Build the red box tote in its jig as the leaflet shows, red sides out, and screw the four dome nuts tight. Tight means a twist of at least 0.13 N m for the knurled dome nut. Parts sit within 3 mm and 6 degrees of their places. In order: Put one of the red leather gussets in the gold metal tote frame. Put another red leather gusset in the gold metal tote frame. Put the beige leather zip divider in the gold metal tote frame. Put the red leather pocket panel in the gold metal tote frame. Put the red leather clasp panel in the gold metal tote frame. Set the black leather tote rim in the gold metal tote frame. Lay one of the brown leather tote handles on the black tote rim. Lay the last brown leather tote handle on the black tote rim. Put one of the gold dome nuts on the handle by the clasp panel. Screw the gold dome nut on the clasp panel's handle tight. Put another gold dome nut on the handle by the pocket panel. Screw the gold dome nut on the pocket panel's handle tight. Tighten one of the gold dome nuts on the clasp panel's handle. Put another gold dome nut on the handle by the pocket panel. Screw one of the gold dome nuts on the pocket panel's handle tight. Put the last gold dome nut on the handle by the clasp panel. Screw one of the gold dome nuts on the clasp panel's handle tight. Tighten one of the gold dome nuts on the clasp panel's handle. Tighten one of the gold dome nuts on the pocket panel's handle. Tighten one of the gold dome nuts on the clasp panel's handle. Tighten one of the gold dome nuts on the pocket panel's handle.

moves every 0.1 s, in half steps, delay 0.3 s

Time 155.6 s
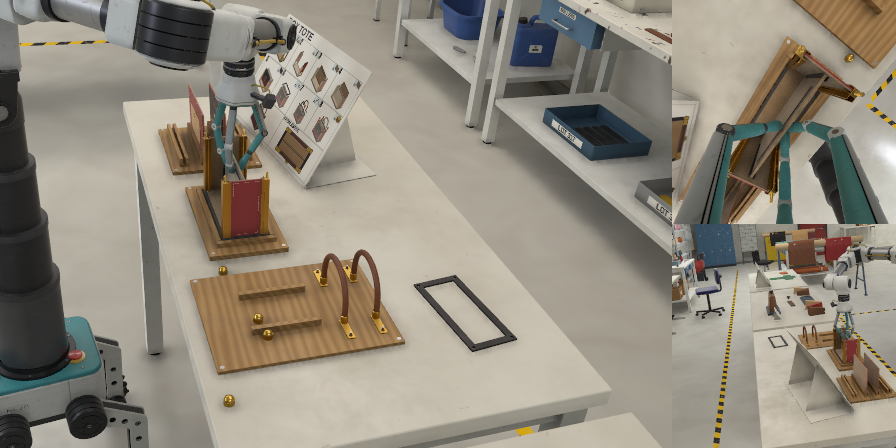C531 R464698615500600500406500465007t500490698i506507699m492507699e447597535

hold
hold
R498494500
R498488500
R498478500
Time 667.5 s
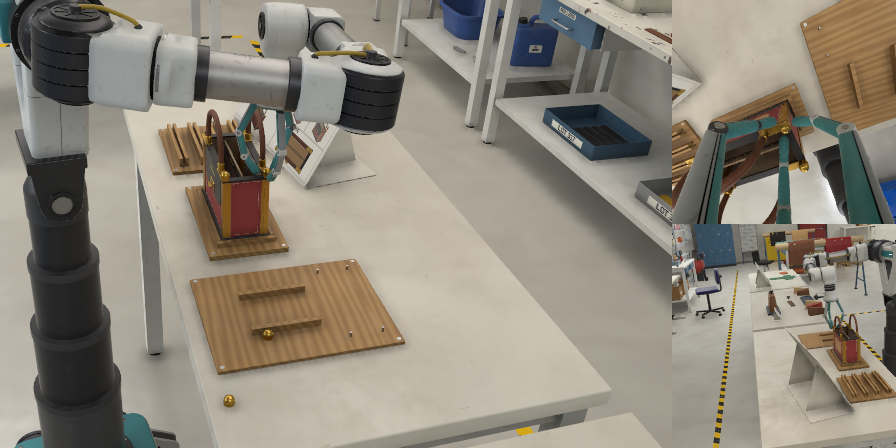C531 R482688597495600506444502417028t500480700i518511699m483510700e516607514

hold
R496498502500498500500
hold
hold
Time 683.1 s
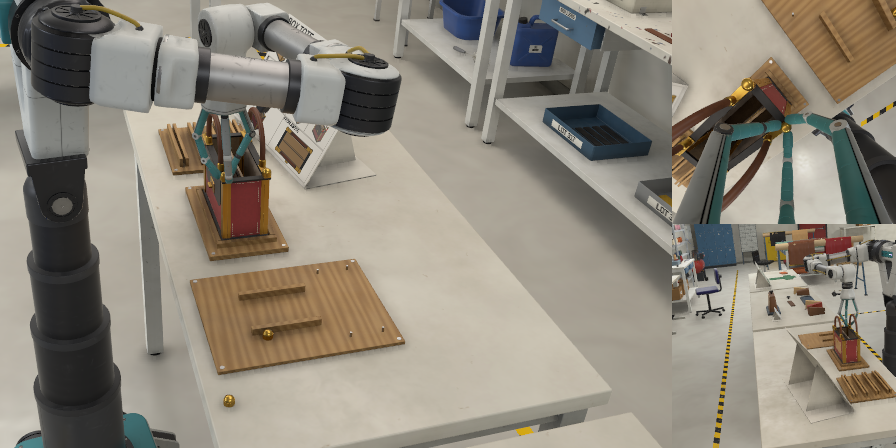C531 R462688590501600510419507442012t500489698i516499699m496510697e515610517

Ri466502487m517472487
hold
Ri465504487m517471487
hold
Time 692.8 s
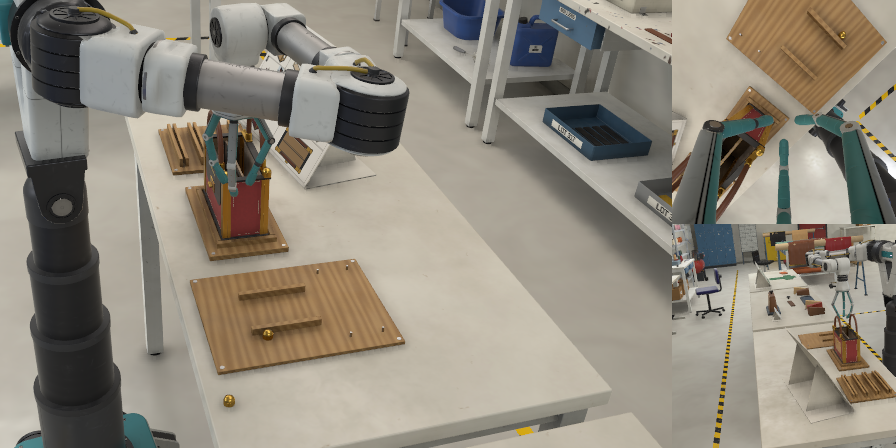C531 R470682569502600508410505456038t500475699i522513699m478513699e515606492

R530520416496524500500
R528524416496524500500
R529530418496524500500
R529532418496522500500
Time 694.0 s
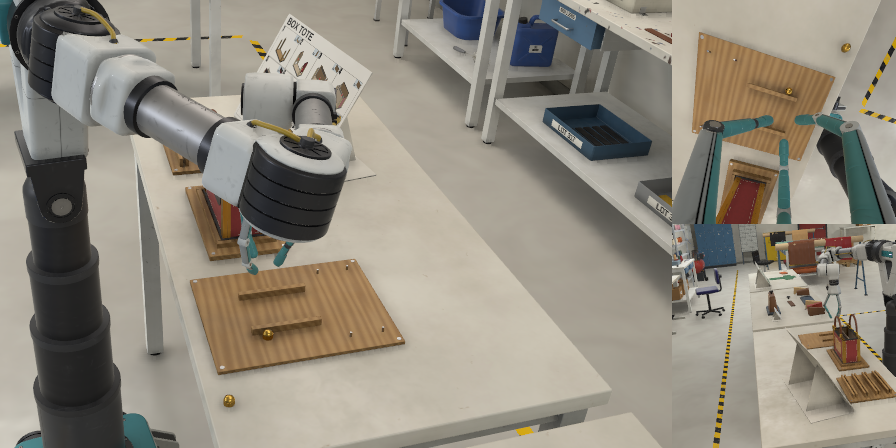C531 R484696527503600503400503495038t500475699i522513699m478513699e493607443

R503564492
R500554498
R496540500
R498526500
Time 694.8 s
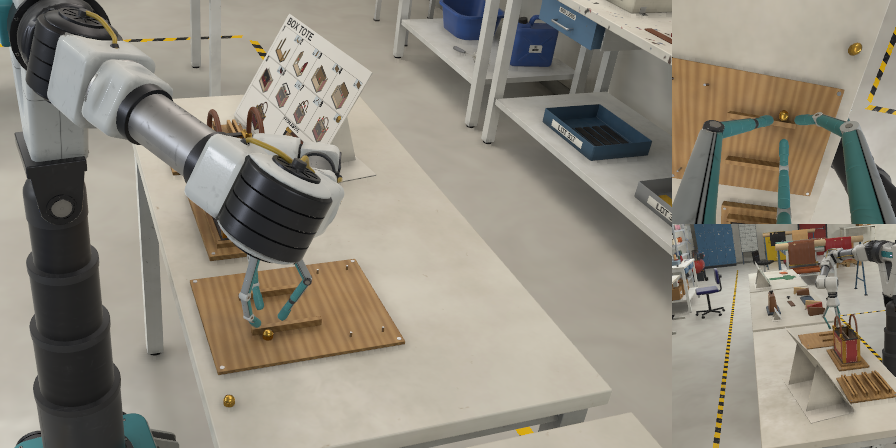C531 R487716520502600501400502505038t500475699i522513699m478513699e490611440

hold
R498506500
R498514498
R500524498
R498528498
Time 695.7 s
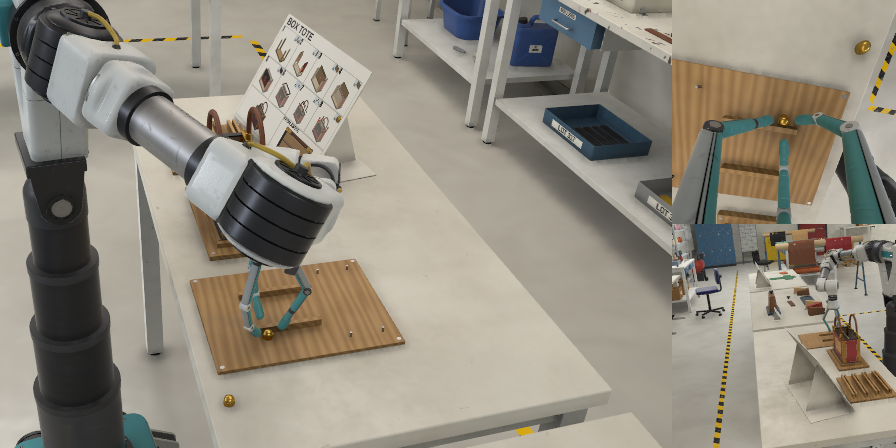C531 R487721520502600501400502505038t500475699i522513699m478513699e491613440

R488504499
R484500497
R482498495
R480498495
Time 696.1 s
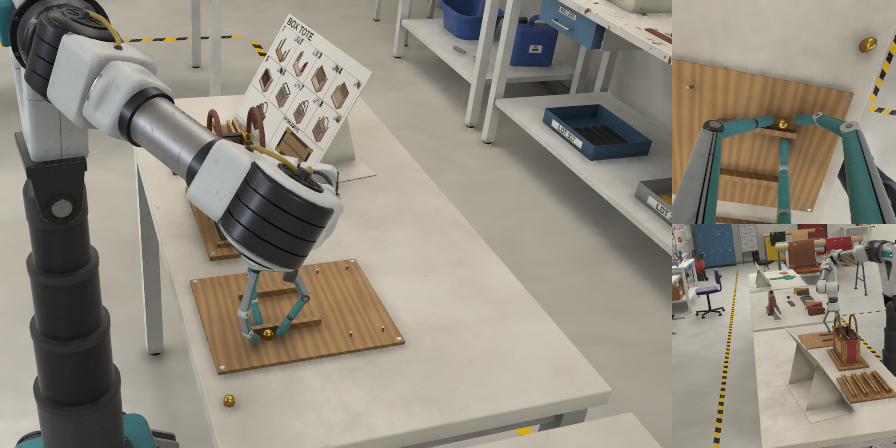C531 R486724519502600501400502505038t500475699i522513699m478513699e491614441

R480498495
R480498495
R480498495
R480498495
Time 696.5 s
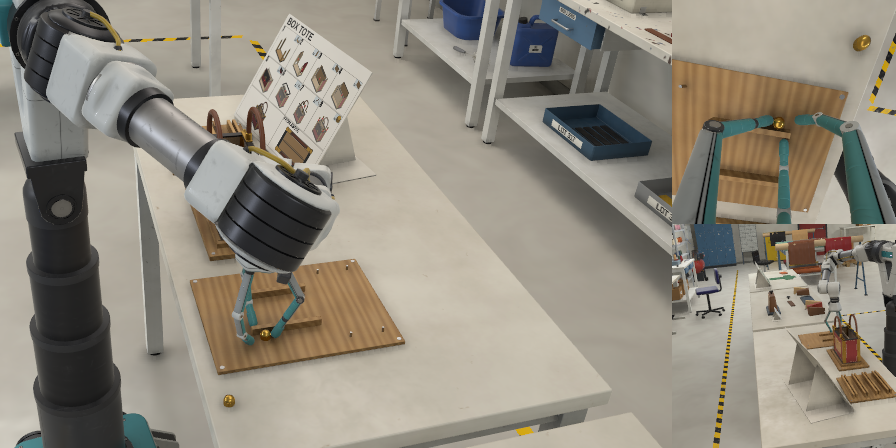C531 R484724519503600501400502505038t500475699i522513699m478513699e490614440

R480498495
R480498495
R482498495
R486498497
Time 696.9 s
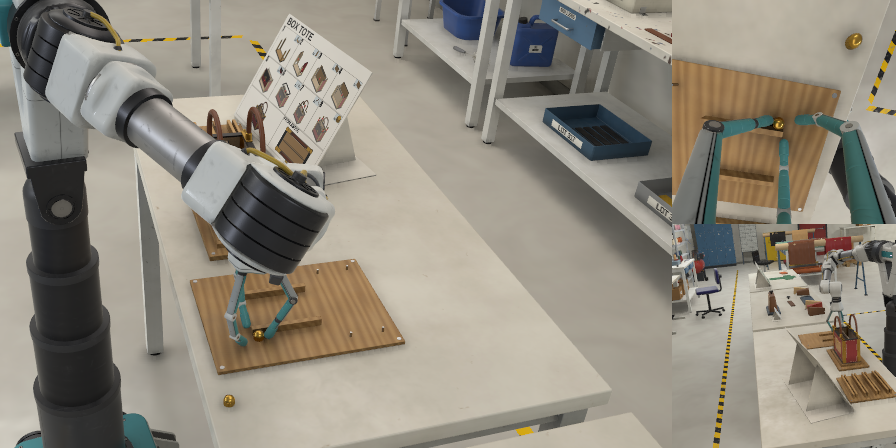C531 R481724518503600501400503505038t500474699i522513699m478513699e490615440

R490498499
hold
hold
hold
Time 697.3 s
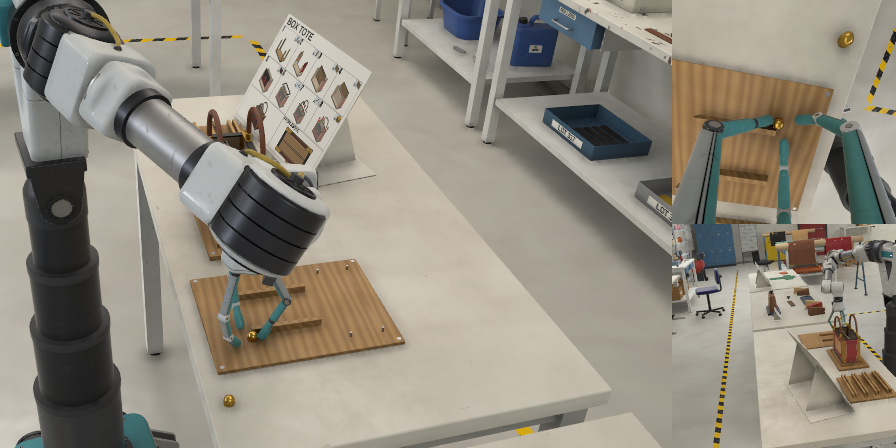C531 R479724517503600501400502505038t500474699i522513699m478513699e489615439

hold
Rt500501500i499500500m501500500
R496498500500502500500t500505499i494497499m506497499
R496496498t500502500i498499500m502499500
Rt500504500i496498500m504498500
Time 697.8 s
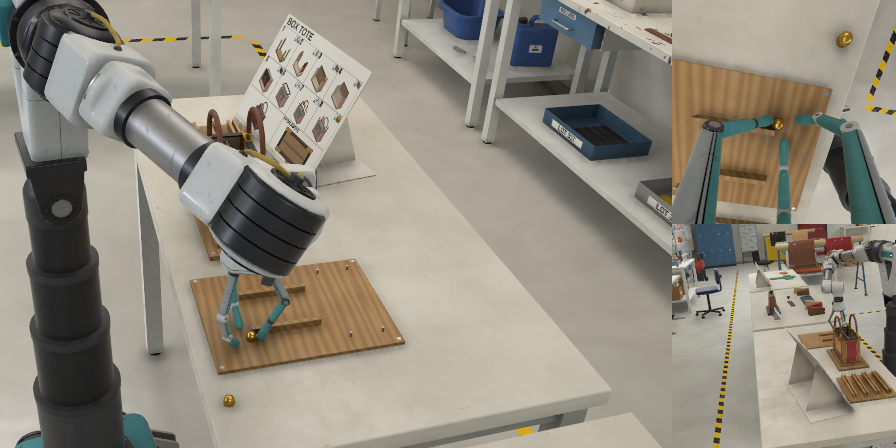C531 R478724517502600501400502505038t500474699i522513699m478513699e489615439

R496496500500502500500t500504501i497498501m503498501
R496496500
Rt500501500i500499500m500499500
R496496502498502498500t500506498i494496498m506496498
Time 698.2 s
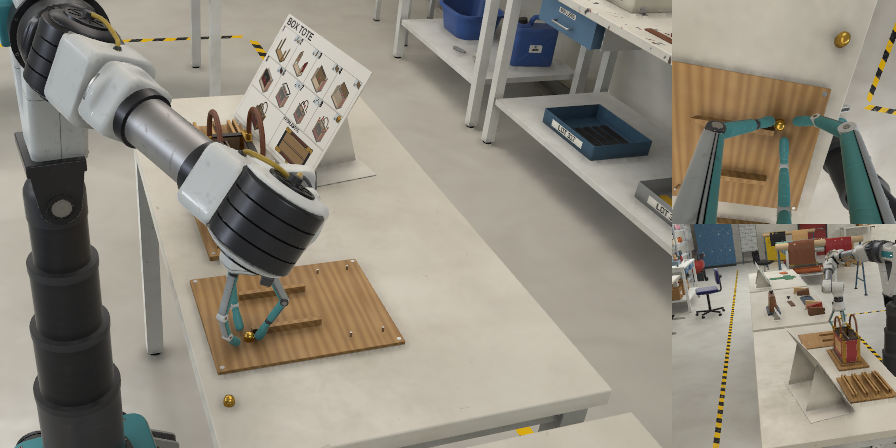C531 R478724516502600501400502506030t500478699i518511699m482511699e488615439

R498498502t500503500i497499500m503499500
R498498502500502500500t500504500i496498500m504498500
R498498500500502500500t500499501i501501501m499501501
Rt500504498i494497498m505497498
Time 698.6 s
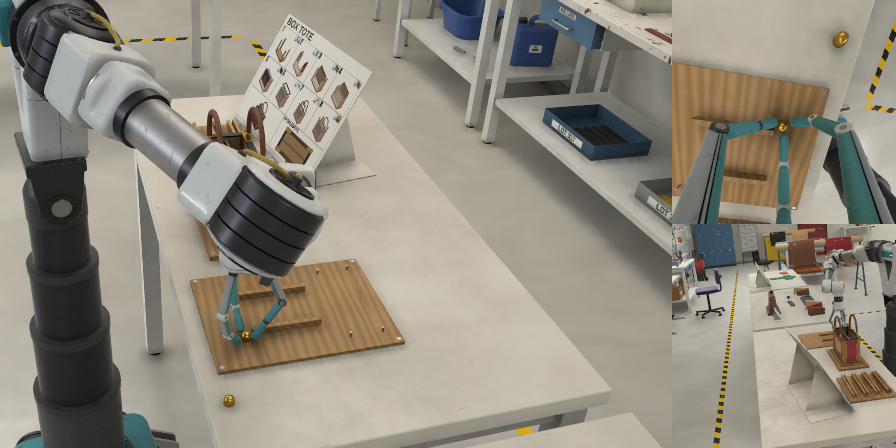C531 R478724516503600501400503507019t500484699i514508699m486507699e488615438

R496498500500502500500t500506498i492495497m507496497
Rt500505499i494496498m506497498
R498498502500502500500t500504499i494496498m506497498
Rt500505499i493496498m507496498
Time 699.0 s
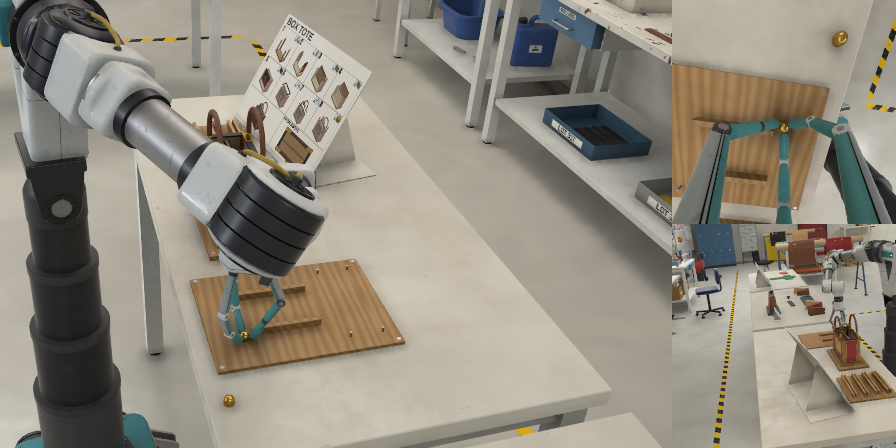C531 R478724516503600501400503508014t500486699i512507699m489507699e488615439

R498500500500502500500
hold
hold
Rt500504499i495497498m505497498
Rt500501499i498499499m502499499
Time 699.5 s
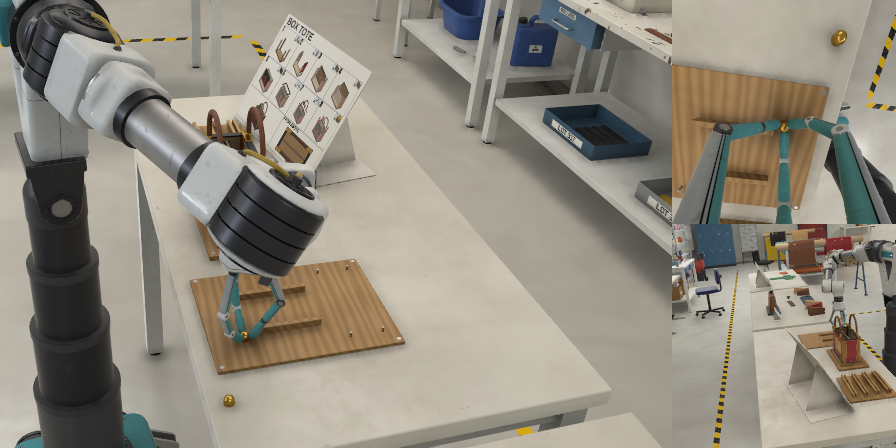C531 R478724516502600501400502509012t500487699i511507699m490506699e488615439

Rt500499500i501500500m499500500
Rt500499500i501501500m499501500
Rt500498500i502501500m499501500
R496498502t500497500i502501500m498501500
Ri502501500
Rt500499500m498501500
Rt500499500i502501500m498501500
hold
Rt500499501m499501501
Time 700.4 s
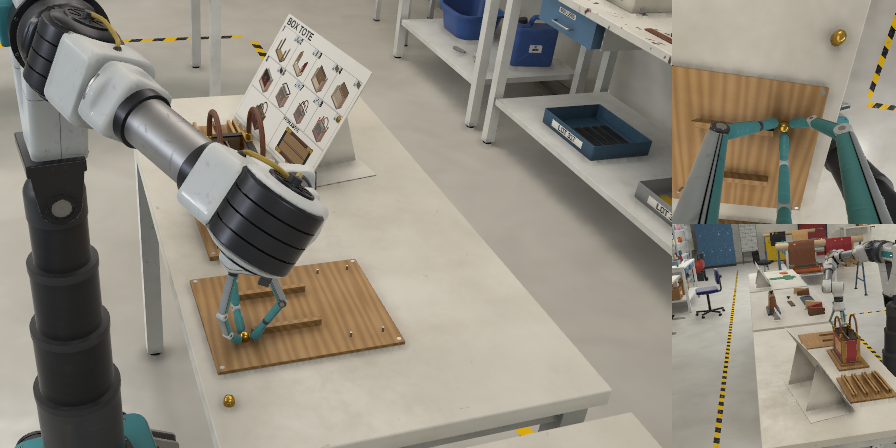C531 R478724516502600501400502509020t500483699i514509699m486508699e488615438

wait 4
R498500502
R498502502
R498504502500502498500
R498504502t500501500i499499501m501499500
R498502502500502500500
R498500500500502500500t500503500m503498500
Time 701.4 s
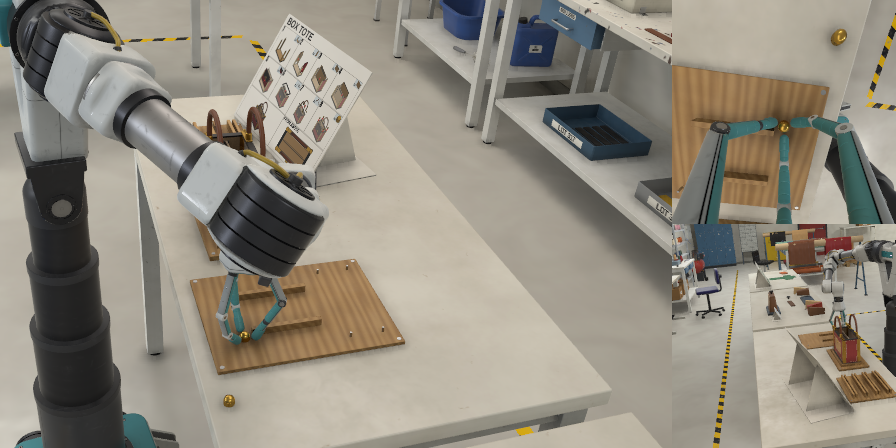C531 R478724516502600501400502509023t500482700i515509699m485509700e489615439

Rt500502500i499499500m501499500
R498500500500502500500t500506498i493496498m507496498
R496500500500502500500t500510497i487492496m511493496
Rt500511496i485491494m514492494
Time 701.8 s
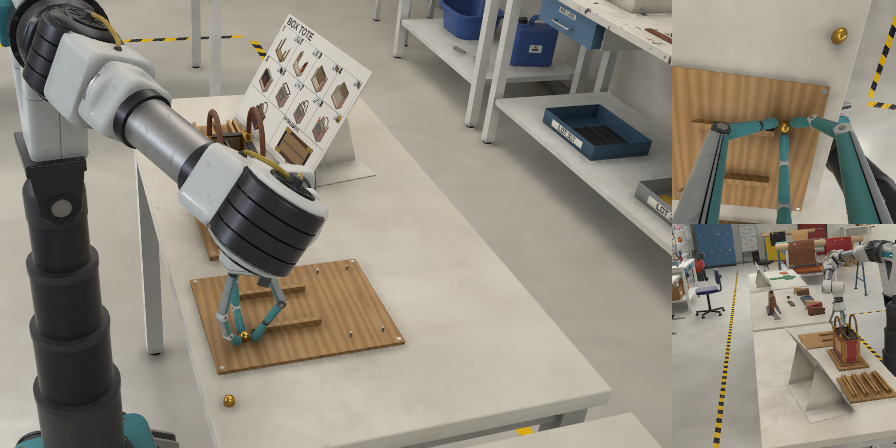C531 R478725516503600501401503510021t500483700i515509700m486509700e489615439

R496500502500502500500i487492495m512493495
hold
R498500502500502500500m511494496
hold
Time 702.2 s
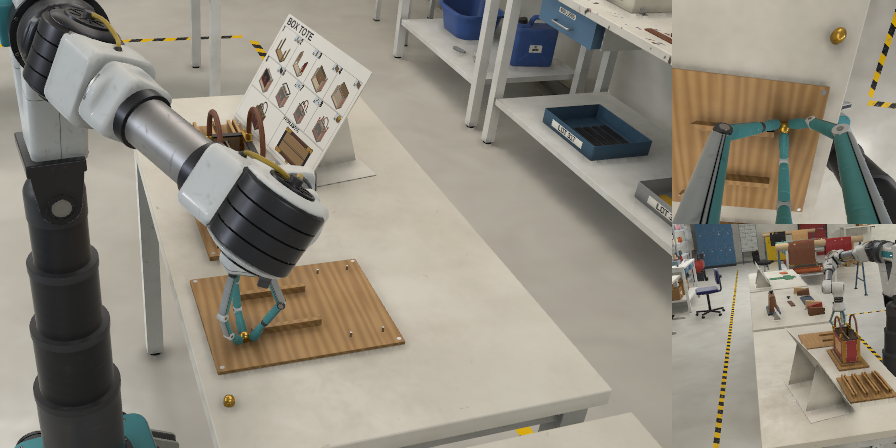C531 R478725516503600501401502511013t500487699i512507699m489506699e488615439

R498500502500502500500
hold
hold
hold
R496492502
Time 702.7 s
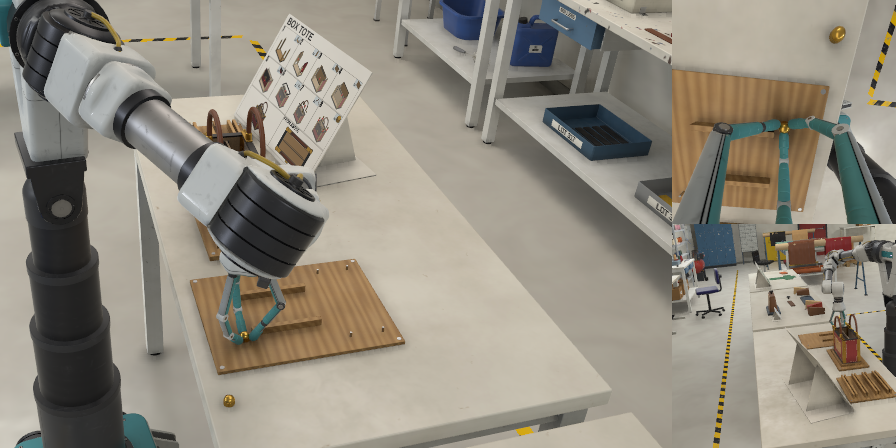C531 R478725516502600501401502512012t500487698i512507699m490506698e489615439

R496482502
R496468500
R498458500500498498500
R498462502500486498500
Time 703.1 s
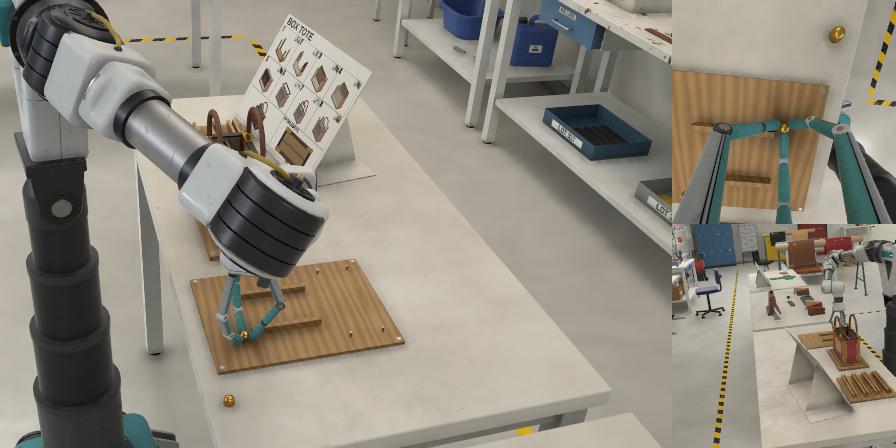C531 R478725516502600501401502513012t500487698i511507699m490506698e489615439

R497468508500470500500
R495470512500458500500e502484500
R495464516500454500500i488491495m511495496
R494454522500452500500
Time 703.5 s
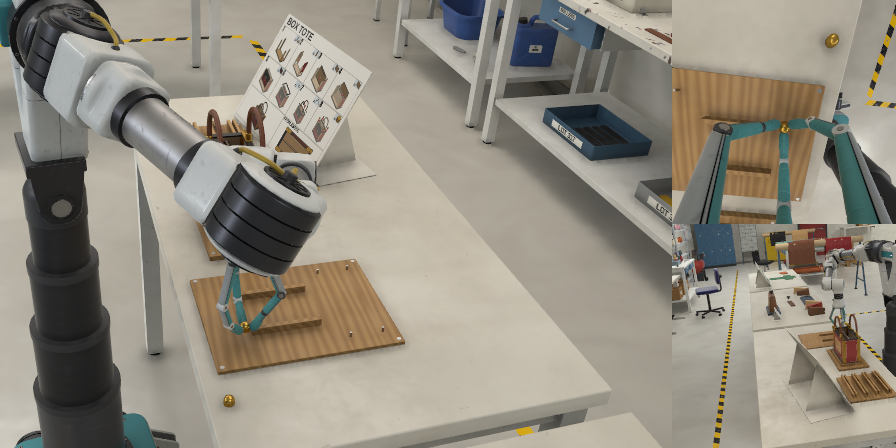C531 R478719516503600501400503509012t500487698i511507699m490506698e488613437

R492444529498452500500
R492434533498452500500
R493424539500452500500
R493420541500452500500
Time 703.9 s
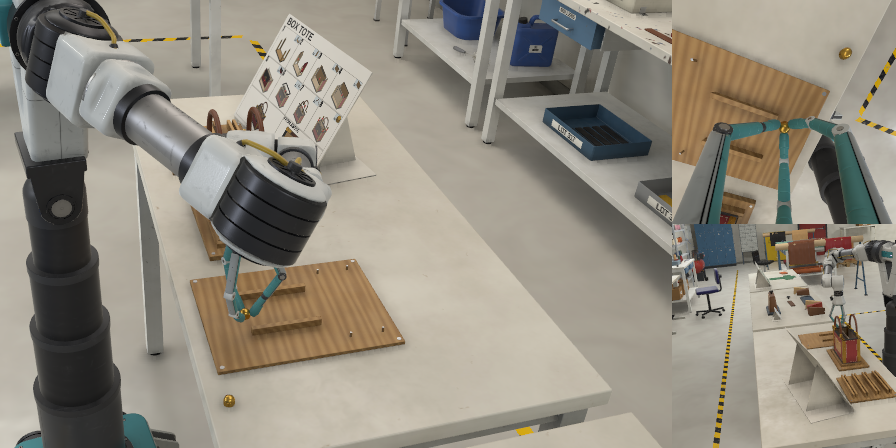C531 R478713519502600502401503484012t500487698i512507699m490506698e489611438

R491420543500452500500
R491422547500452500500
R490424553500452500500e537472546
R490426557500452500500
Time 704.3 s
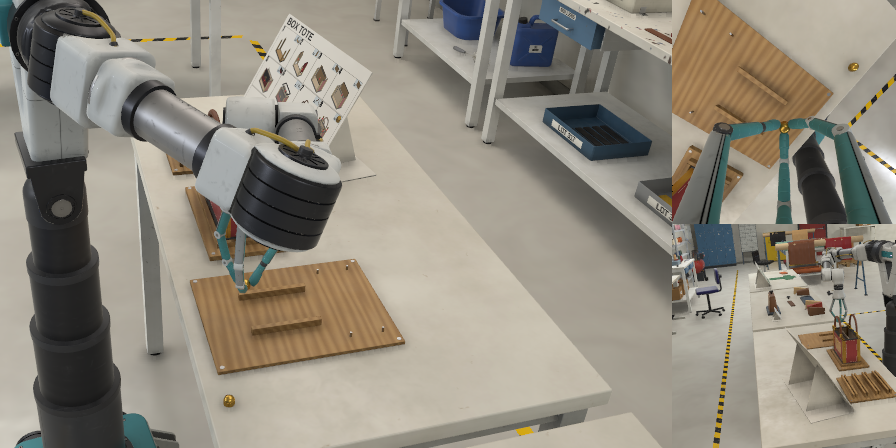C531 R478702526502600502409503458012t500487698i512507699m490506698e493609443

R490428561500452500500
R492432565500452500500
R492436567500452500500
R493440571500452500500
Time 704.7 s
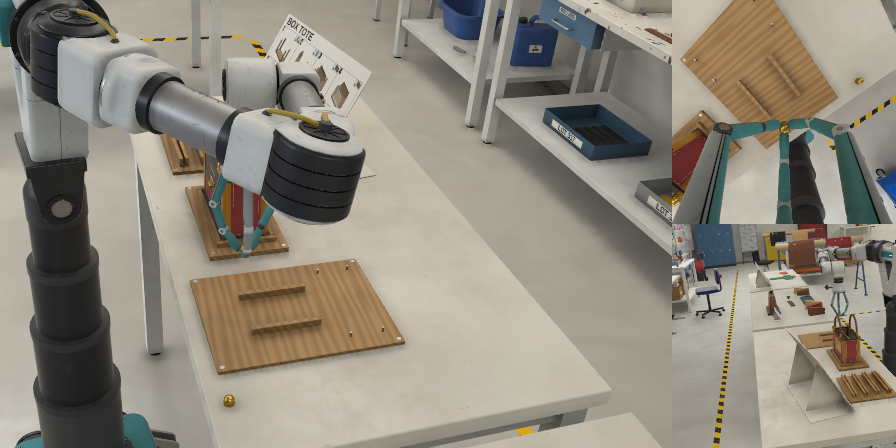C531 R478690534502600503424503435012t500487698i512507699m490506698e500605451

R493442573500452500500
R491444575500452500500
R493446575500452500500
R493446575500452500500
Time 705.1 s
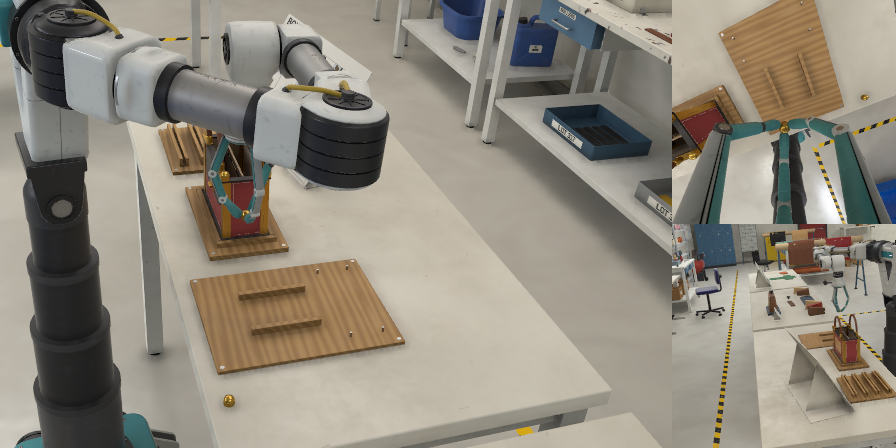C531 R477679546501600503444503417012t500487698i512507699m490506698e507601464

R493446573500452500500
R493446575500452498500
R491446577502452498500e513468573
R491448579502452500500
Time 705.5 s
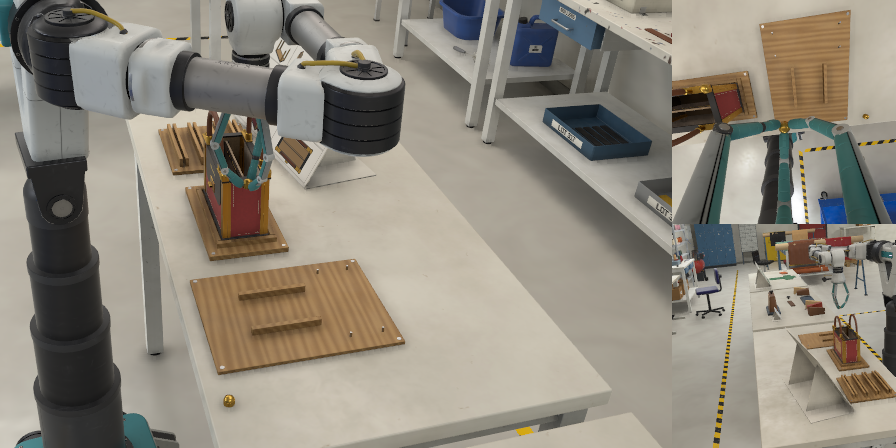C531 R477671559500600503468503405012t500487698i512507699m490506698e513597478

R489452579500452500500
R489458579500452500500
R488462583500452500500
R488468585502452500500
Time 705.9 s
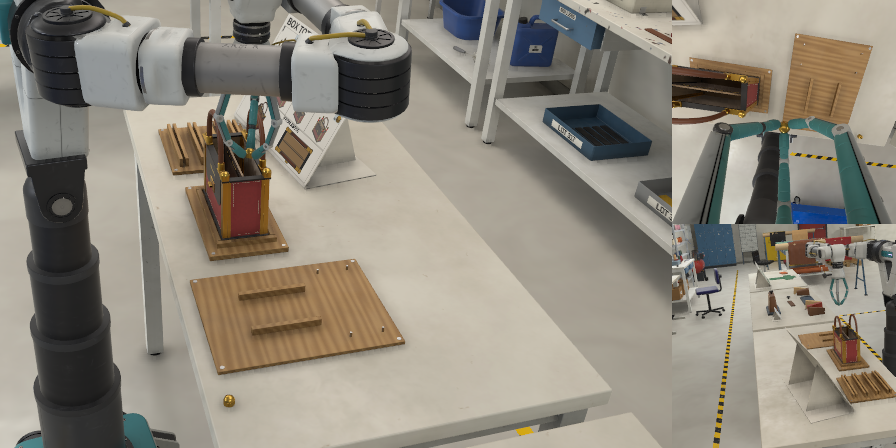C531 R476663572499600503495503400012t500487698i511507699m490506698e515592492

R486474587502452500500
R484480589502452498500
R484486589502452498500
R484492591500452498500
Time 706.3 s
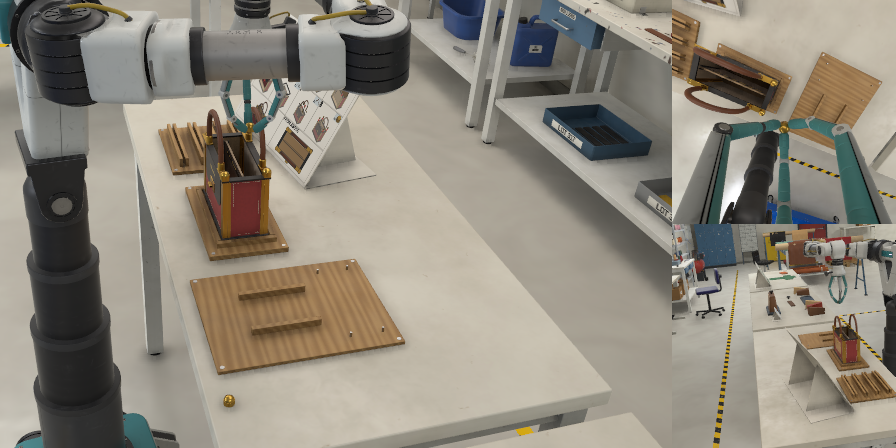C531 R474657586498600502522503402012t500487698i511507699m490506698e516589507

R484496591500452500500i488490495m510493496
R484498591500452500500
R484498589502452500500
R484498589502456500500
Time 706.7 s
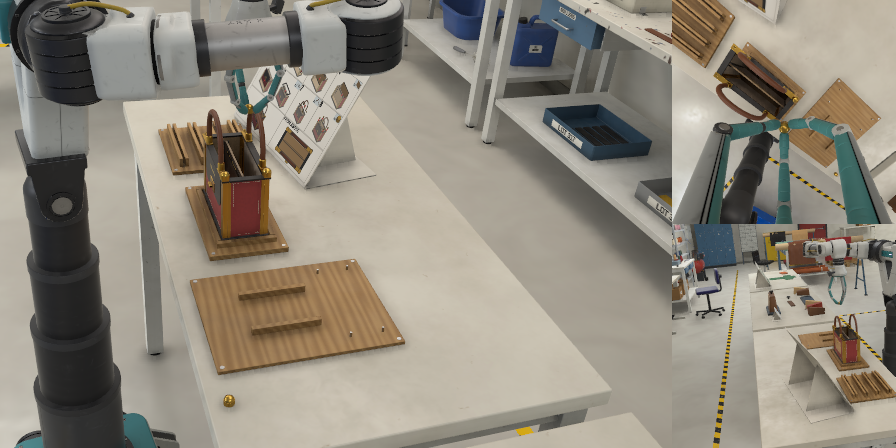C531 R471655601498600502547503412012t500487698i511507699m490506698e514588521

R484498589502462500500
R484498589502474500500
R484500589
R484502589
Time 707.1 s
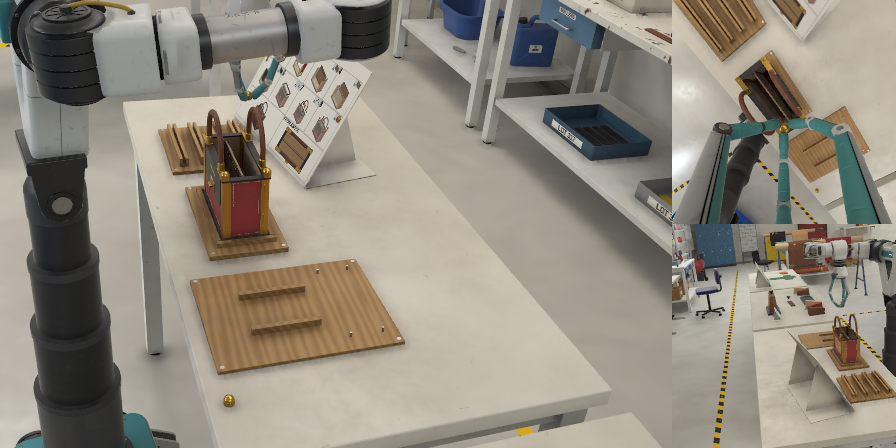C531 R469655616497600501568503427012t500487698i512507699m490505698e511589535

R484504589
R484512587
R484524583
R485544571
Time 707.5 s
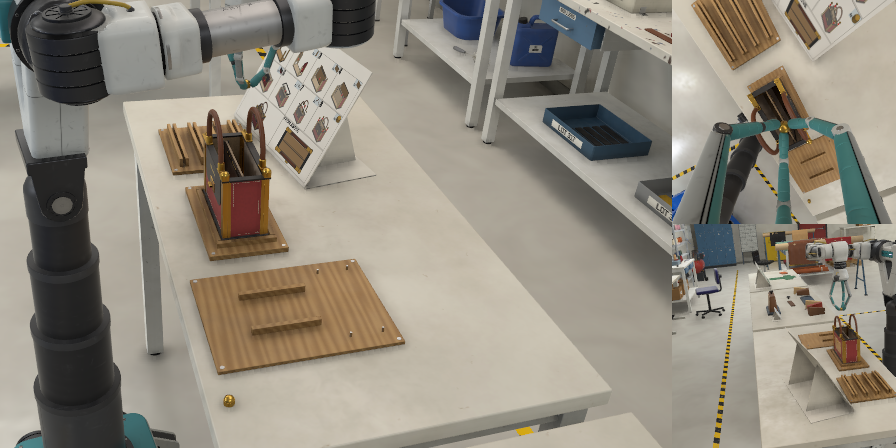C531 R466655630497600501575503433012t500487698i512507699m490505698e506589547

R488558557
R492566537
R495566518m510495496
R498560506
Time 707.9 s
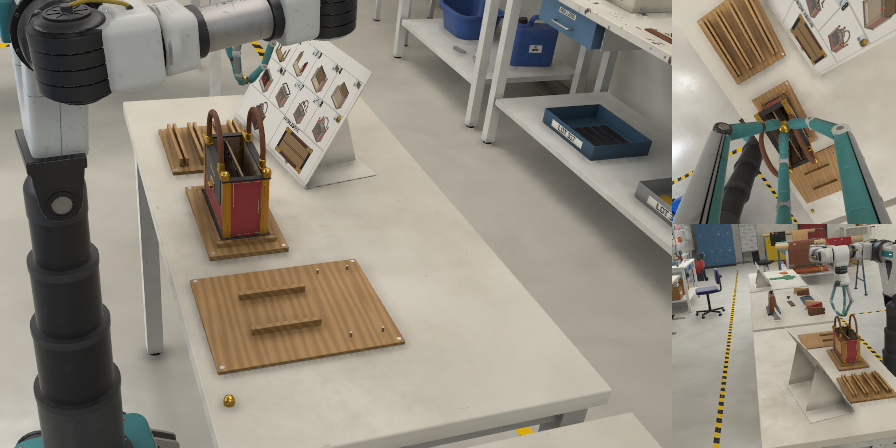C531 R464660643497600501575503433012t500487698i512507699m490505698e500590558

R498550500
R498538500
R498526498500500498500
R498516498
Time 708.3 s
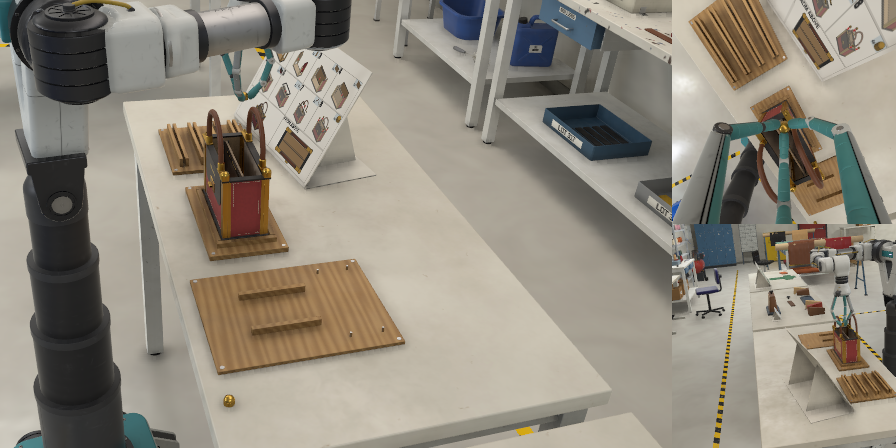C531 R464670647497600502574503433012t500487698i512506699m490506698e498596562

hold
hold
hold
hold
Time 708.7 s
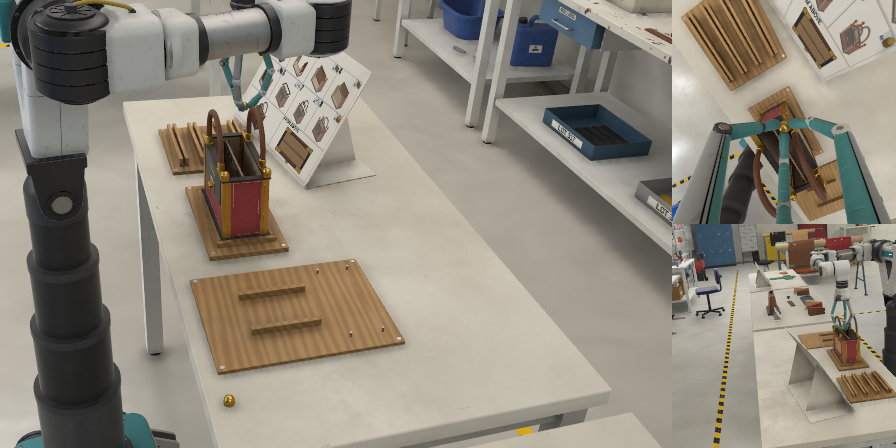C531 R464675646498600502574503433012t500487698i512506699m490506698e498599561

R498504500
R498510500
R500520498
R500524498
R500528498
R500530498
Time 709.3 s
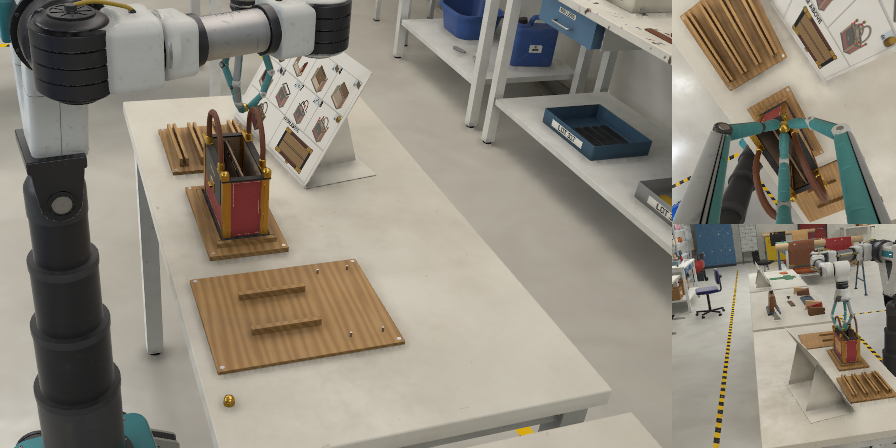C531 R464676646498600502574503433012t500487698i512506699m490506698e498599561

R500530498
R500528498
R498520500
R498514500
